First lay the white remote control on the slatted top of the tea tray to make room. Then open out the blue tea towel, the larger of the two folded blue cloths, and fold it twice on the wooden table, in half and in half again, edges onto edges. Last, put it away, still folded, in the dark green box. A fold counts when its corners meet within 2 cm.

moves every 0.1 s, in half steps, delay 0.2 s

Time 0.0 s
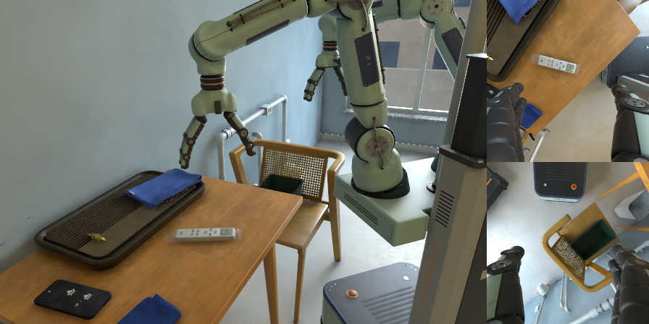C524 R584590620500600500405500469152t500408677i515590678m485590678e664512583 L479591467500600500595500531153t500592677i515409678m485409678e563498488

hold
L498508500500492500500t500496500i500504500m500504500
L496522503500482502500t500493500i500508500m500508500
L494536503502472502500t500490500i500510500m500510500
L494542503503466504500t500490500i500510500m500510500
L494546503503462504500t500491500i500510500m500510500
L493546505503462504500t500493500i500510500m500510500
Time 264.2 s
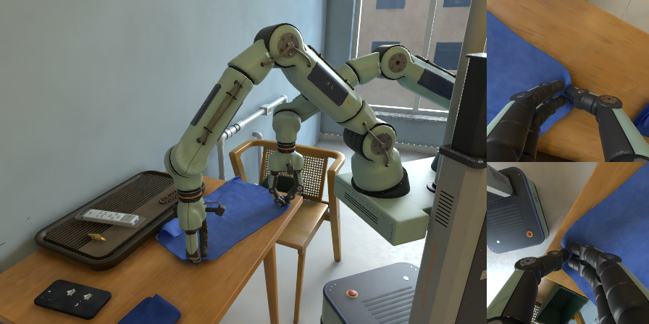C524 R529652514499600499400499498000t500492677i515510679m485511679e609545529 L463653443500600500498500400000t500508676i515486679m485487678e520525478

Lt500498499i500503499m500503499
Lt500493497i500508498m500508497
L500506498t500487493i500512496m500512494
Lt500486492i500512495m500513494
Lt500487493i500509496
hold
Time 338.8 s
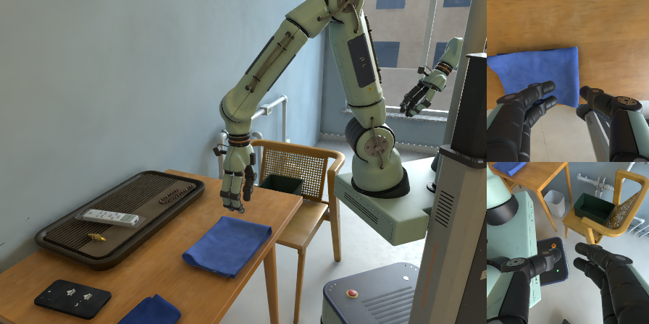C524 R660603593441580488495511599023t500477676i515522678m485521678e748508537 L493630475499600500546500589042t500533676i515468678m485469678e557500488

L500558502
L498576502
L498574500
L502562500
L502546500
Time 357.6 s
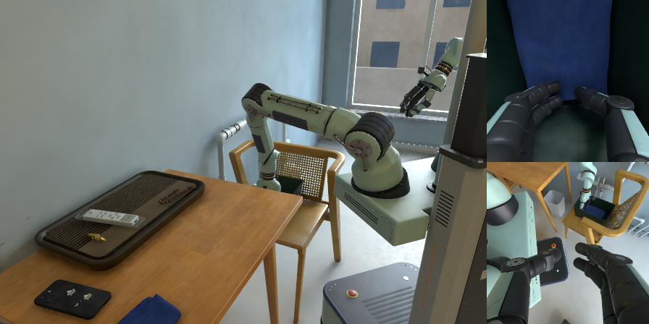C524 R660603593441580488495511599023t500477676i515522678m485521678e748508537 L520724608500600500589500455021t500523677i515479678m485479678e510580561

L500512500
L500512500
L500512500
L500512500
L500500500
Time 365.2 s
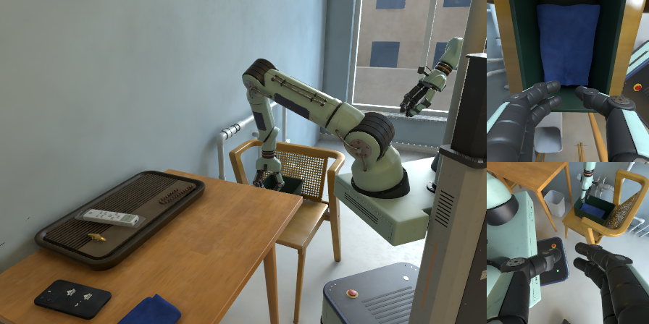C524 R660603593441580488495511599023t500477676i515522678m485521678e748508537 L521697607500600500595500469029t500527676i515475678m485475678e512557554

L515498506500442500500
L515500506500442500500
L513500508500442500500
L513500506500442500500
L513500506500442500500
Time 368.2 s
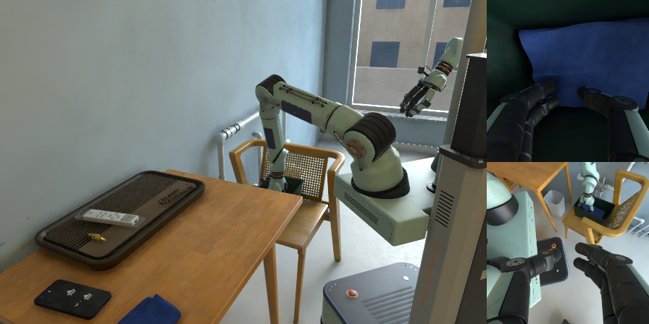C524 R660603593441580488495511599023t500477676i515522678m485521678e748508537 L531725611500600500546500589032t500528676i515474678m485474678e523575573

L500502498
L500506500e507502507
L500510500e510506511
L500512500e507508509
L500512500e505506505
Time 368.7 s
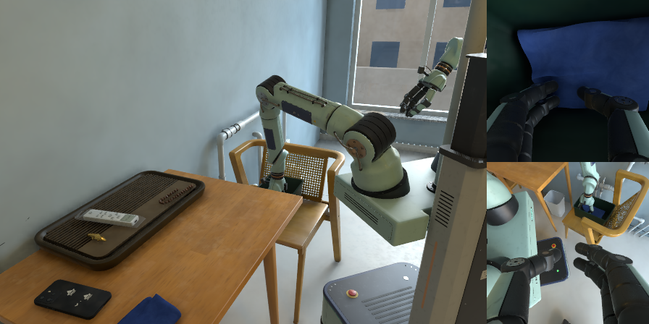C524 R660603593441580488495511599023t500477676i515522678m485521678e748508537 L531726611500600500546500589032t500528676i515474678m485474678e524575575

L500512500e507506507
L500512500e507506507
L500500500
Lm500499500
Li500499500
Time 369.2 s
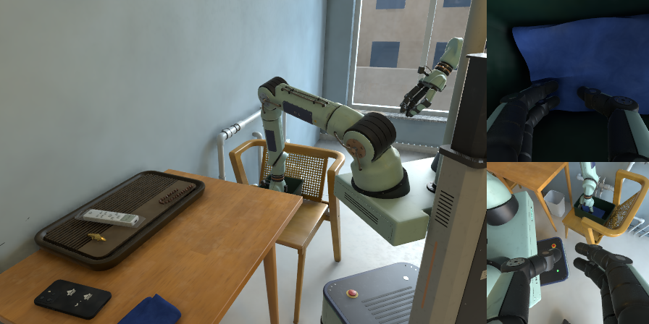C524 R660603593441580488495511599023t500477676i515522678m485521678e748508537 L531728611500600500546500589032t500528676i515474678m485474678e525577576

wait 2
Lt500500501i500499501m500499501
Lt500501501
Lt500497500i500503500m500503500
Lt500494500i500505500m500505500
Li500505500m500505500
L500502500t500495500i500505500m500505500
Lt500494500i500505500m500505500
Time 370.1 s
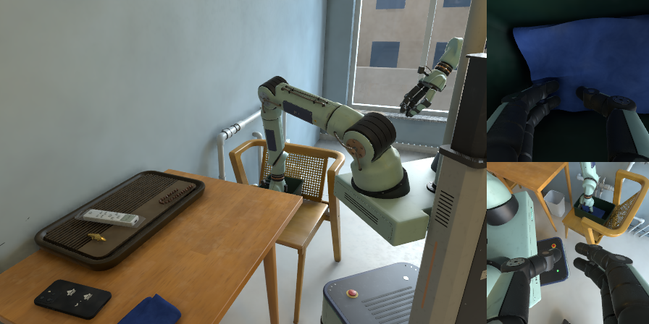C524 R660603593441580488495511599023t500477676i515522678m485521678e748508537 L531727611500600500546500589025t500524677i515477678m485477678e525576576

Lt500494500i500505500m500505500
Lt500494500i500505500m500505500
Lt500494500i500505500m500506500
L500504500t500493500i500506500m500506500
Lt500493499i500506499m500506499
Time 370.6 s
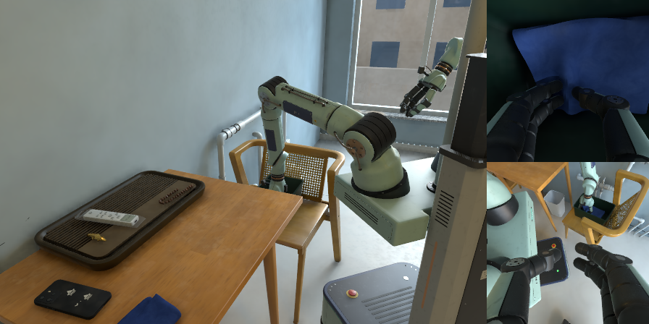C524 R660603593441580488495511599023t500477676i515522678m485521678e748508537 L531727611500600500546500589012t500517677i515483678m485483679e525576576

L500502500t500492499i500506499m500507499
Lt500498499i500506500
Li500506500m500507500
Li500507499m500502499
Li500508499
Li500508499
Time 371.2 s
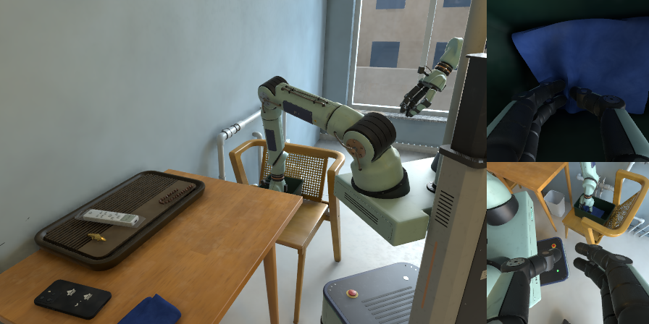C524 R660603593441580488495511599023t500477676i515522678m485521678e748508537 L531727611500600500546500589005t500515678i515488679m485488680e525576576

L500502500t500495498i500504498m500505499
Lt500492497i500506497m500508498
Lt500489496i500508496m500510497
Li500508496
Lt500490496
hold
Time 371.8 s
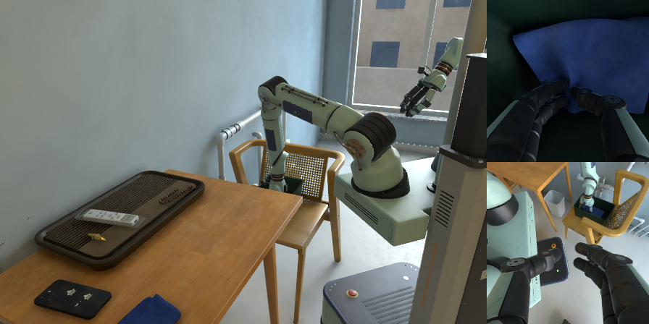C524 R660603593441580488495511599023t500477676i515522678m485521678e748508537 L531727611500600500546500589001t500514677i515490679m485490678e525576576

L500502500
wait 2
L500492500
L500482500e506482501
L500478500e508476501
L500478500e508474499
L502478500e508476499
L500476502e508478499
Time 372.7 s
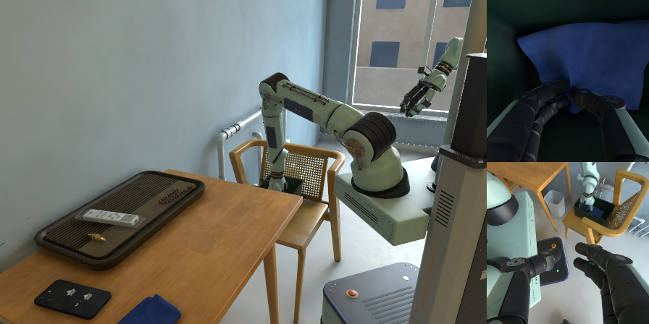C524 R660603593441580488495511599023t500477676i515522678m485521678e748507537 L531724611500600500546500589000t500513677i515490679m485491678e526573576

Le504488499
hold
L500500500
hold
hold
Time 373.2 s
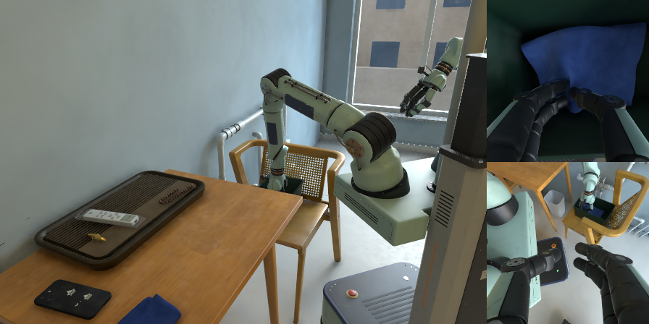C524 R660603593441580488495511599023t500477676i515522678m485521678e748508537 L531720611500600500546500589000t500513677i515490679m485491678e527569576

hold
L502508500
L504518501e510514513
L504522501e514516516
L502520502e512516514
L500512502e507510509
hold
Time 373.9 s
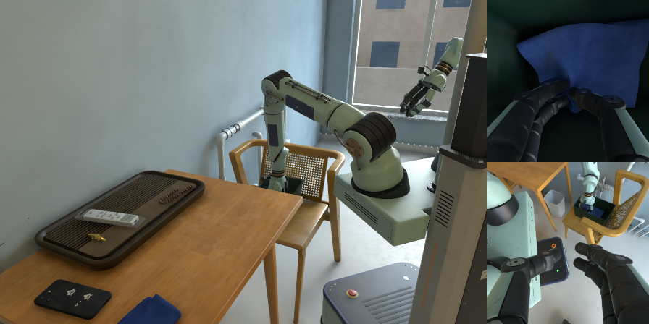C524 R660603593441580488495511599023t500477676i515522678m485521678e748508537 L531723612500600500546500589000t500513677i515490679m485491678e529571578

hold
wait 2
Lt500495497i500503498m500502498
Lt500503499i500495499m500495499
Lt500508500i500490500m500490500
Lt500509500i500490500m500489501
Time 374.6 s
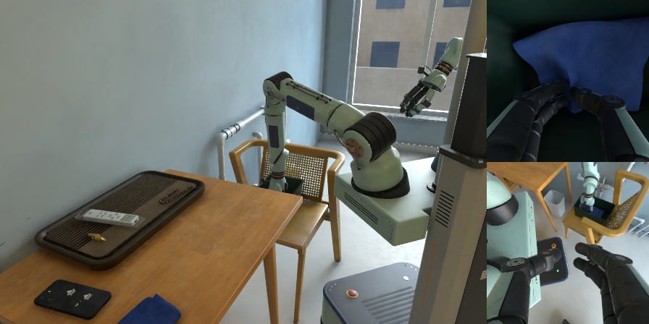C524 R660603593441580488495511599023t500477676i515522678m485521678e748508537 L532725612500600500546500589002t500514677i515490678m485490678e530573579

Lm500492501
Lt500502500i500497500m500497500
hold
hold
hold
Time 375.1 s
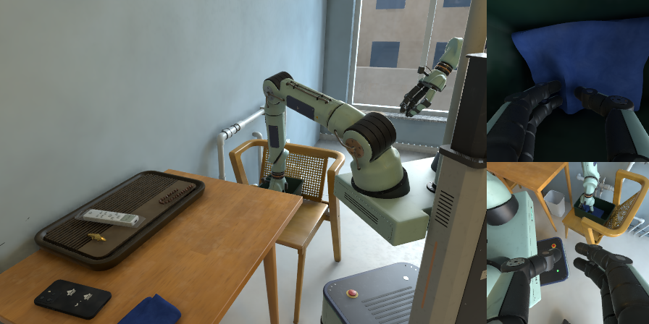C524 R660603593441580488495511599023t500477676i515522678m485521678e748508537 L532725612500600500546500589021t500522677i515479678m485479678e530573579

L500482500
L500462500e510466497
L500450500e518452498
L502448500500502500500e517448494
L501440496500508500500e514444488
L503432494500514500500e509440481
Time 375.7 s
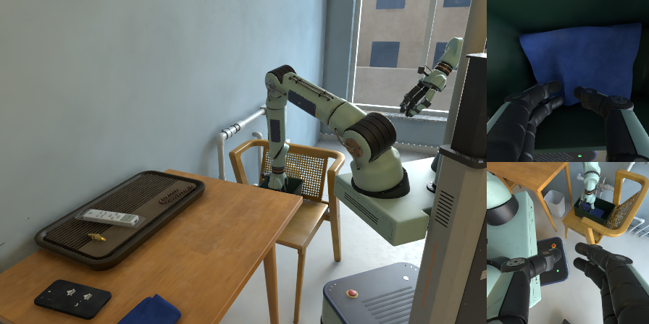C524 R660603593441580488495511599023t500477676i515522678m485521678e748508537 L532717612500600500546500589021t500522677i515479678m485479678e532567578

L505428491498518500500e504438471
L506430487498518498500e499440466
L511434476498520498500e501440464
L514438468500520500500e501442462
L516450468500518500500e503450465
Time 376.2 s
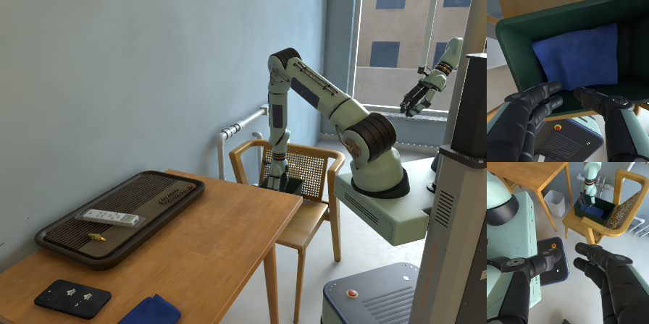C524 R660603593441580488495511599023t500477676i515522678m485521678e748508537 L533699609500600500557500582021t500522677i515479678m485479678e534551573

L513460474500514498500
L508478485
L503492494498502500500
hold
hold
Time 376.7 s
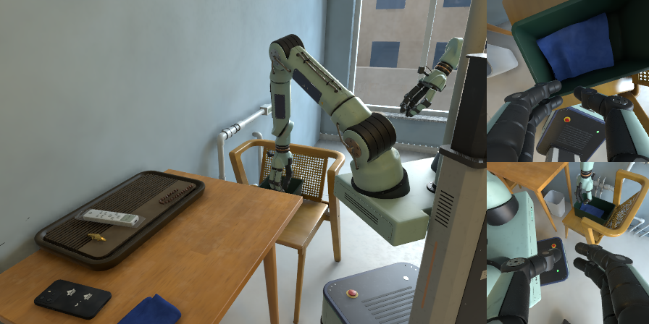C524 R660603593441580488495511599023t500477676i515522678m485521678e748508537 L536689603500600501567499574021t500522677i515479678m485479678e535539565

hold
L494502501500512500500
L488504502500526500500
L482506502500540500500
L478506505500550500500
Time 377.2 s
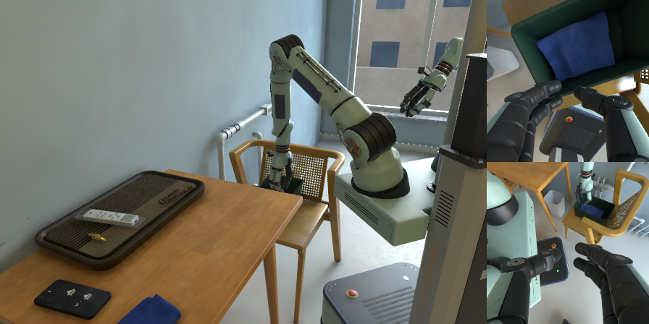C524 R660603593441580488495511599023t500477676i515522678m485521678e748508537 L535690603500600500573500568021t500522677i515479678m485479678e534540565

L477506505500556498500
L474508504500556498500
L474508504500556500500
L474508504500558500500
L477508505500558500500e467520482
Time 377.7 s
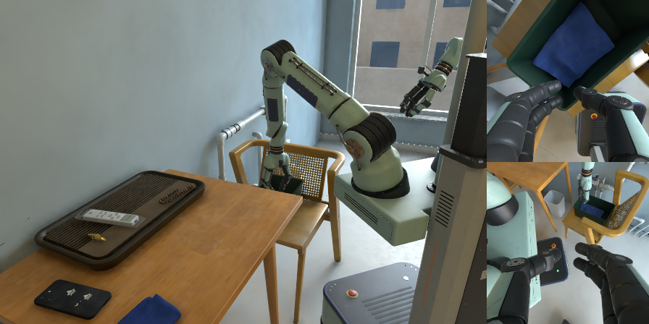C524 R660603593441580488495511599023t500477676i515522678m485521678e748508537 L529691604501600500595500531021t500522677i515479678m485479678e527544562

L476510503500558500500
L474516504500558500500
L476522503500556500500
L478530503502552500500
L482538500502544500500
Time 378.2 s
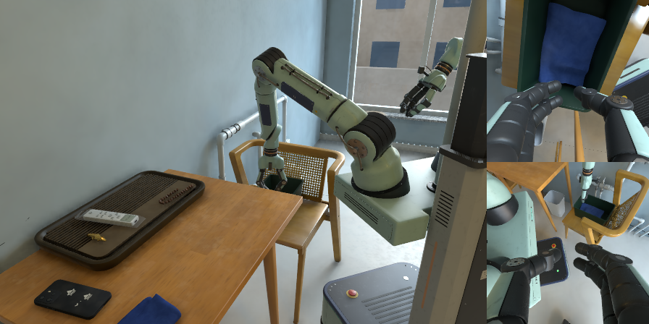C524 R660603593441580488495511599023t500477676i515522678m485521678e748507537 L523695605500600499598500480021t500522677i515479678m485479678e520549558

L488548502500528500500
L494556501
L498562500
L500562500e495550519
L500562500
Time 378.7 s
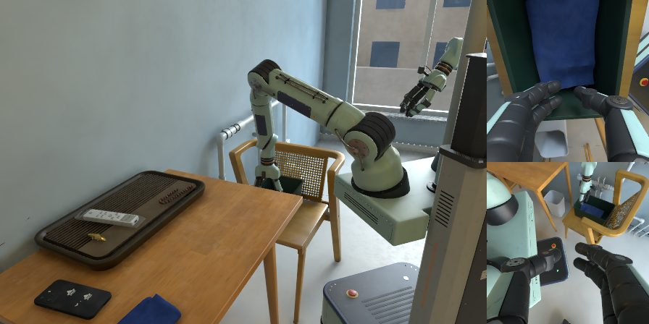C524 R660603593441580488495511599023t500477676i515522678m485521678e748507537 L520706605500600499589499454021t500522677i515479678m485479678e516559560

L502560498
L500554500
L500546500
L500526500
L500510500
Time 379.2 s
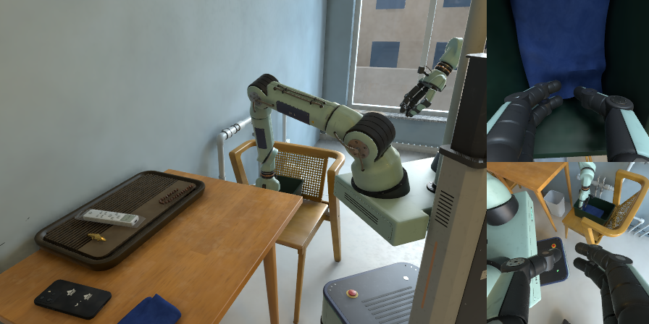C524 R660603593441580488495511599023t500477676i515522678m485521678e748508537 L520722606500600499589499455021t500522677i515479678m485479678e515572565

hold
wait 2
L500500500
L500506500
L500510500
L500512500
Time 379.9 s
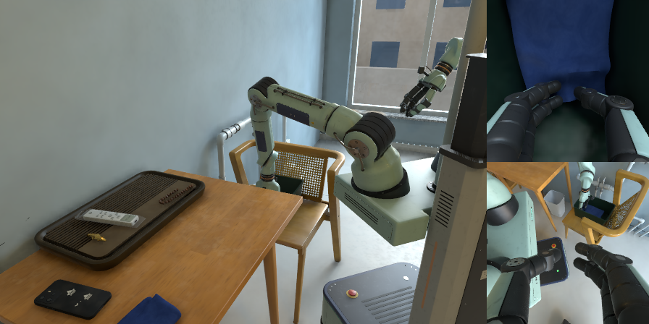C524 R660603593441580488495511599023t500477676i515522678m485521678e748508537 L520724605500600499589500455021t500522677i515479678m485479678e516575566

L500512500
L500512500
L500512500
L500512500
L500498500
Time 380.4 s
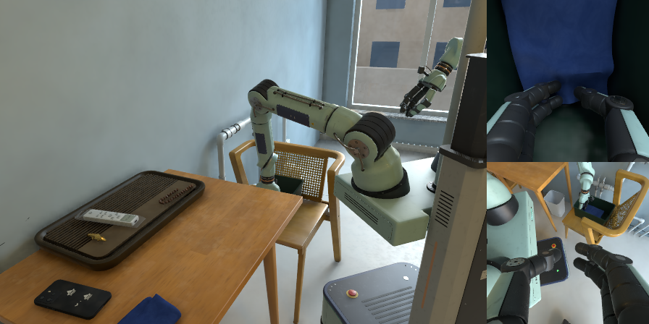C524 R660603593441580488495511599023t500477676i515522678m485521678e748508537 L519727606500600499589500455020t500522677i515479678m485480678e516578567

hold
hold
hold
hold
hold
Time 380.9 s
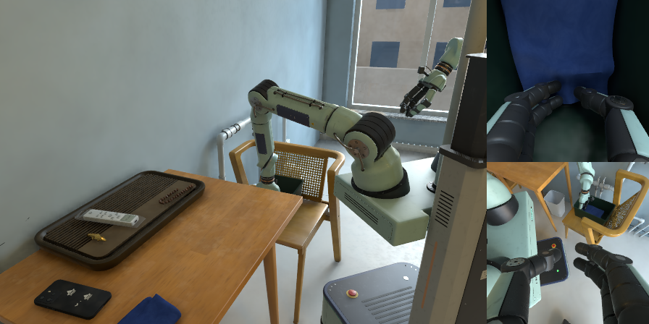C524 R660603593441580488495511599023t500477676i515522678m485521678e748508537 L519727606500600499589500455020t500522677i515480678m485480678e516578567

Lt500498500i500502500m500501500
Lt500495500i500505500m500504500
Lt500495500
Lt500495500i500505500m500504500
L500502500t500495500i500505500m500504500
Lt500495500i500505500m500504500
Lt500494500i500506500m500504500
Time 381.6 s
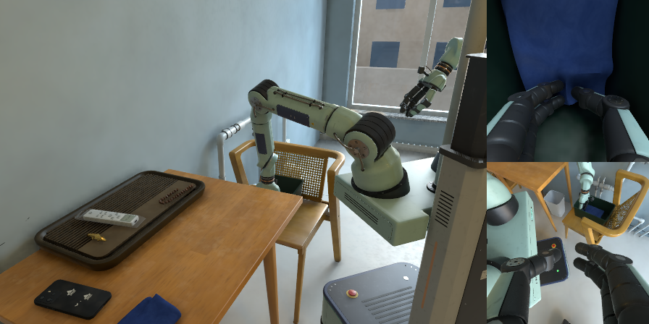C524 R660603593441580488495511599023t500477676i515522678m485521678e748508537 L519727606500600499589500455011t500517677i515484678m485484678e516578567

Lt500494499i500506499m500505500
Lt500493499i500507499m500505500
Lt500493499i500507499m500506500
Lt500499499m500507499
Li500507499m500508499
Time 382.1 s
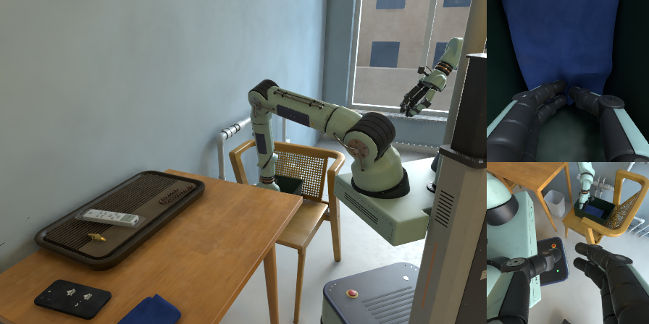C524 R660603593441580488495511599023t500477676i515522678m485521678e748508537 L519727606500600500589500455000t500511678i515490679m485487679e516578567

L502502498t500494498i500504498m500504498
Lt500490497i500505498m500505498
Lt500487495i500506496m500507496
hold
Li500507497
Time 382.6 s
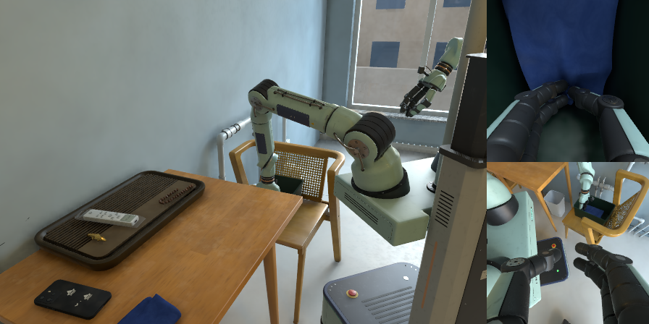C524 R660603593441580488495511599023t500477676i515522678m485521678e748508537 L520727605500600500589500455000t500511677i515491679m485490679e516577567

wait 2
L498494502
L499486504
L499480504
L499480504
hold
L500496502
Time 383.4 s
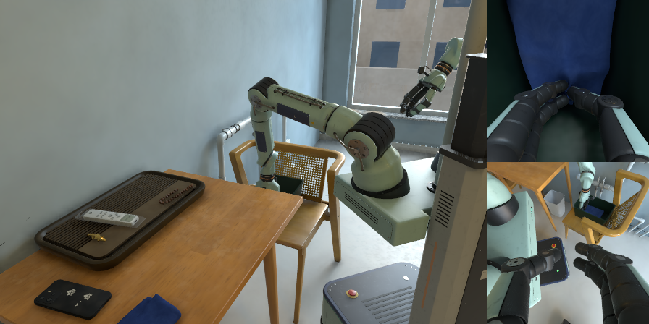C524 R660603593441580488495511599023t500477676i515522678m485521678e748508537 L519724606500600500589500455000t500510677i515491678m485490678e516575567

hold
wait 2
L498494502
L498486502
L500482502
L500484502
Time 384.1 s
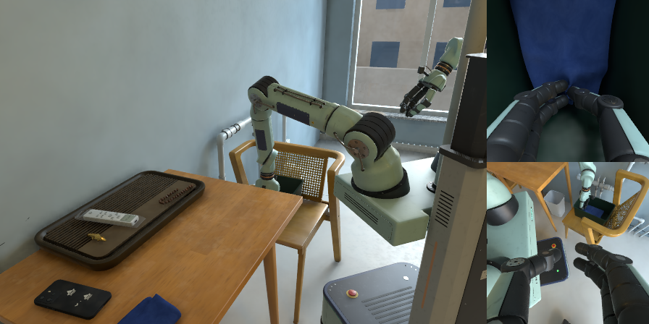C524 R660603593441580488495511599023t500477676i515522678m485521678e748508537 L519722607500600499589500455000t500510677i515491678m485490678e516574566

hold
hold
hold
hold
L502510498
L502520498
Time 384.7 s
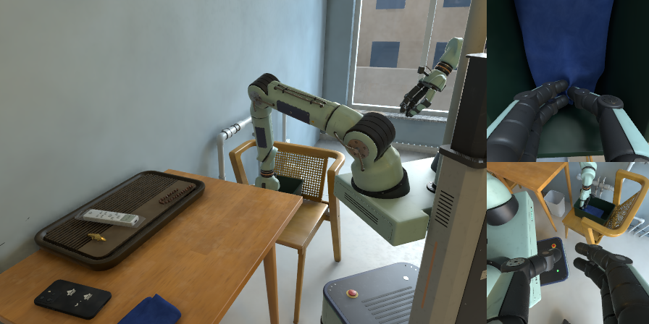C524 R660603593441580488495511599023t500477676i515522678m485521678e748508537 L519720607500600500589500455000t500510677i515491678m485490678e516572566

L502526498
L500524498
L500514498
hold
hold
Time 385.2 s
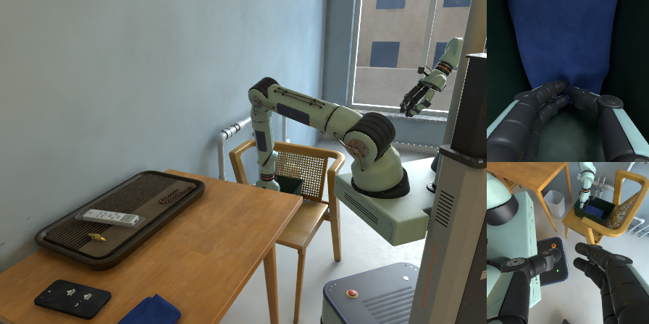C524 R660603593441580488495511599023t500477676i515522678m485521678e748508537 L519725606500600499589499455000t500510677i515491678m485490678e516575567

L502500500t500490496
Lt500494497i500504498m500503498
Lt500503499i500497499m500497499
Lt500508500i500492500m500493500
Lt500509500i500491500m500493501
Lm500494501
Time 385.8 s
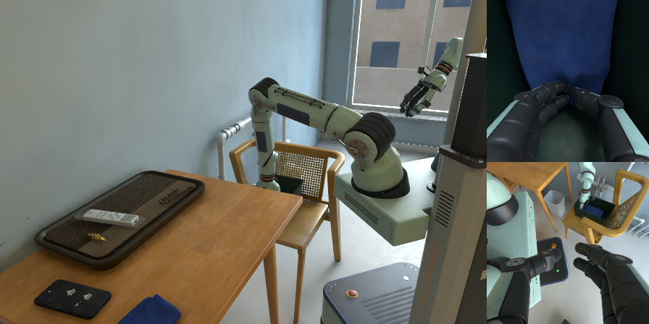C524 R660603593441580488495511599023t500477676i515522678m485521678e748508537 L520725606500600499589500455000t500511677i515491678m485490678e516576567

Lt500502500i500497500m500497500
Lm500499500
hold
hold
L498480500
L498460500
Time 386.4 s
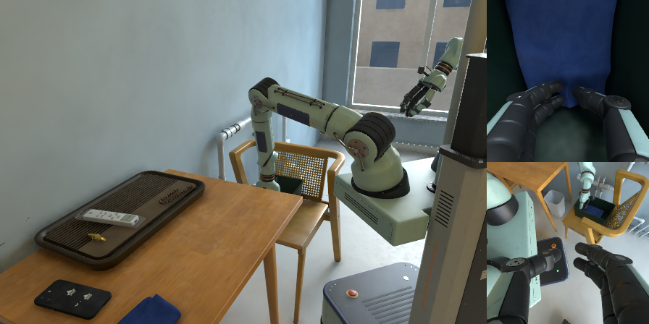C524 R660603593441580488495511599023t500477676i515522678m485521678e748508537 L520725606500600499589500455015t500519677i515482678m485482678e516576567

L498448500
L500446498
L501438494e494452473
L503430490
L500426486
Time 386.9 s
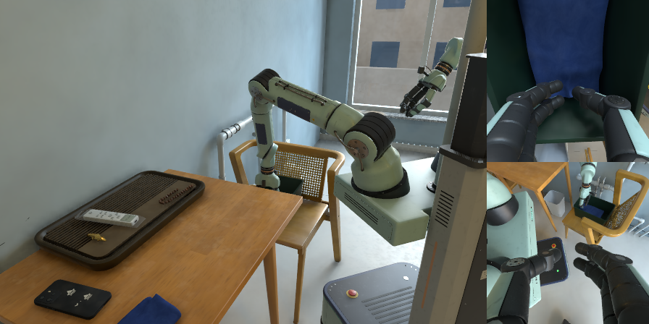C524 R660603593441580488495511599023t500477676i515522678m485521678e748508537 L519714606500600500589500455014t500519677i515482678m485482678e516568565

L502428488
L503438490
L503452492
L501474494
L500490498
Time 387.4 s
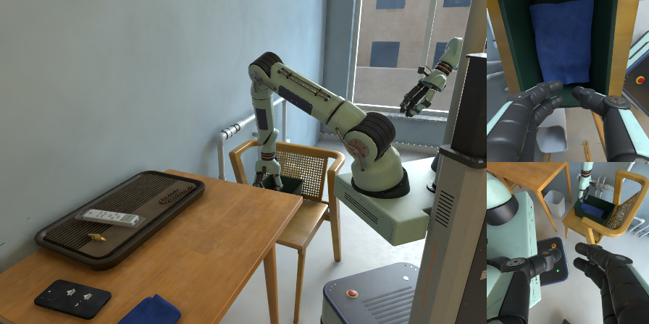C524 R660603593441580488495511599023t500477676i515522678m485521678e748508537 L520695603500600500589500455014t500519677i515482678m485482678e517551555

hold
hold
hold
L504500512500486500500t500503500i500497500m500497500
L509498523500472500500t500507500i500494500m500494500
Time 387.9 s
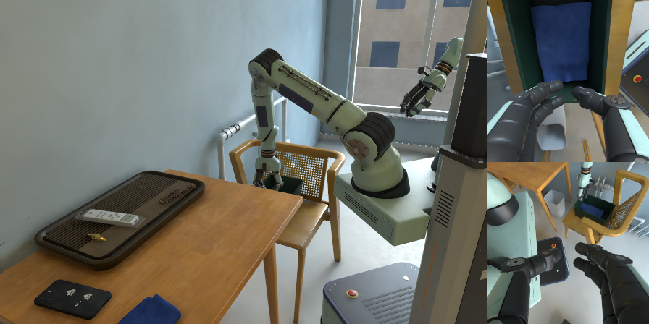C524 R660603593441580488495511599023t500477676i515522678m485521678e748508537 L520694603500600500589500455014t500519677i515482678m485482678e517550555

L515496534500456500500t500510500i500491500m500491500
L518496540500446500500t500511500i500489500m500489500
L521496548500440500500t500508500m500491500e522506531
L521496548500438500500e524506531
L521494548500438502500e526504531
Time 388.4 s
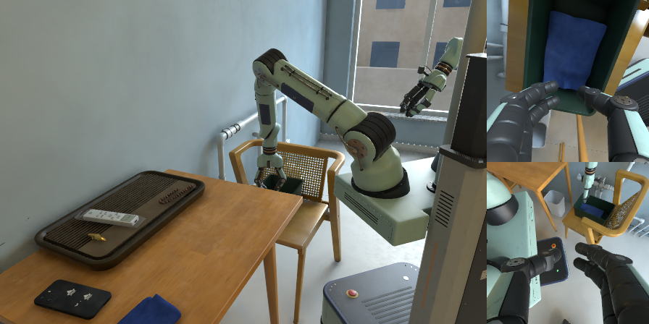C524 R660603593441580488495511599023t500477676i515522678m485521678e748508537 L524693611501600500600499493038t500531677i515471678m485471678e522551561

L521494548500438502500i500499500e531504534
L523496549502438500500
L521502548502438500500
L521512552500440500500
L526524555500440500500
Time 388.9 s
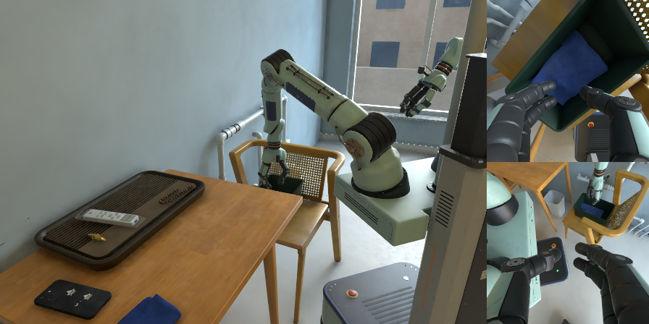C524 R660603593441580488495511599023t500477676i515522678m485521678e748508537 L529693623500600500591500543042t500533677i515469678m485468678e528552568

L528534557500438500500
L528538555500440502500
L524542545500452502500
L517546534502466502500e521546531
L509554519502482500500
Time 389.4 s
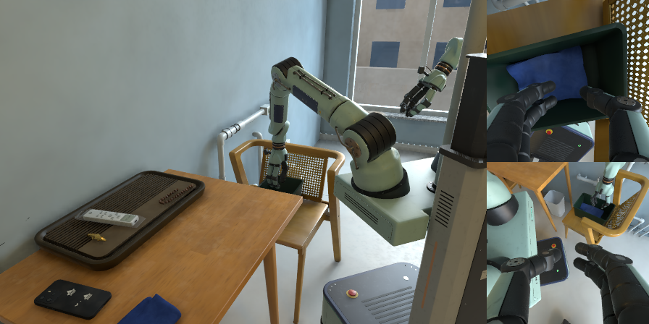C524 R660603593441580488495511599023t500477676i515522678m485521678e748508537 L535700637500600499556500583042t500533677i515469678m485468678e537560580

L503562510
L503566504
L502566502
L500560502
L500550502
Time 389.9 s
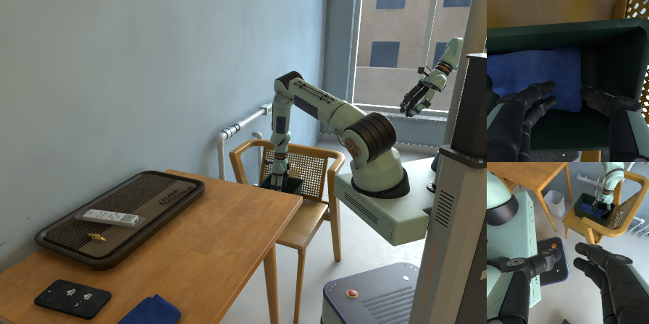C524 R660603593441580488495511599023t500477676i515522678m485521678e748508537 L538717640501600500546500589042t500533677i515469678m485468678e541577587

L500530502
L500510500
hold
hold
hold
